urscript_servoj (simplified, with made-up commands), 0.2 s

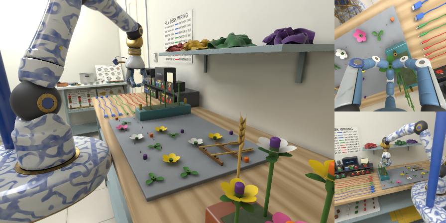R joints -35 21 8 91 2 67 6, 404 323 182, -4 7 -100, 82 57 0, 9, tips 0 -13 132, 11 6 132, -11 6 131. Torso joints 538. Base. Camera 177 -592 323, 38 88 -28, 92 -40 -3
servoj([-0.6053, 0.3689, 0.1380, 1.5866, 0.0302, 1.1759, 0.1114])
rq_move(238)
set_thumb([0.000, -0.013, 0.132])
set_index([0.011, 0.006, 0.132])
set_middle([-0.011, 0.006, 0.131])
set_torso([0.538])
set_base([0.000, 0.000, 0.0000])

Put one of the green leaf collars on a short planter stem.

servoj([-0.6114, 0.5224, 0.1652, 1.3035, 0.0000, 1.3212, -0.0045])
rq_move(255)
set_thumb([0.000, -0.011, 0.131])
set_index([0.008, 0.005, 0.130])
set_middle([-0.010, 0.006, 0.131])
set_base([0.000, 0.000, 0.0001])
